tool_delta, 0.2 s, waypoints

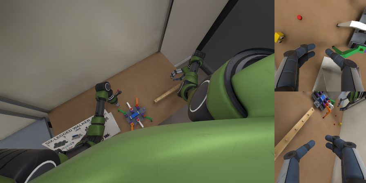R 308 822 459, -77 59 -24, -64 -73 25, 27, tips 0 -22 146, 12 21 147, -12 22 147. L -187 888 274, -4 99 14, 64 14 -76, 27, tips 0 23 146, 12 -22 146, -12 -21 147. Base. Camera 1006, 0 93 38, 100 0 0

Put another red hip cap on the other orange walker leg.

R500500500500500500501t500500499i500500500m500500500 L460438526500500503501t500500500i500500500m500499500 B500501500
